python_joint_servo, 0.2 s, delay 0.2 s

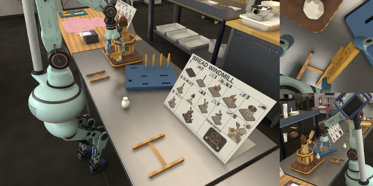R joints 22 -12 126 4 55 84, 280 -113 139, 2 -2 -100, -31 -95 1, 99, tips 0 -63 147, 48 28 149, -47 27 150. Torso joints 230. Base. Camera -423 -1042 690, 56 56 -61, 70 -71 0
arm.servo_j([0.384, -0.210, 2.206, 0.065, 0.962, 1.466])
arm.gripper.move(0.099)
arm.move_thumb(0.000, -0.063, 0.147)
arm.move_index(0.048, 0.028, 0.149)
arm.move_middle(-0.047, 0.027, 0.150)
torso.move(0.230)
base.move(0.000, 0.000, 0.000)

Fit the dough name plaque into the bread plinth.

arm.servo_j([0.087, -0.344, 2.247, 0.015, 1.044, 1.193])
arm.gripper.move(0.096)
arm.move_thumb(0.000, -0.062, 0.147)
arm.move_index(0.046, 0.027, 0.149)
arm.move_middle(-0.045, 0.026, 0.150)
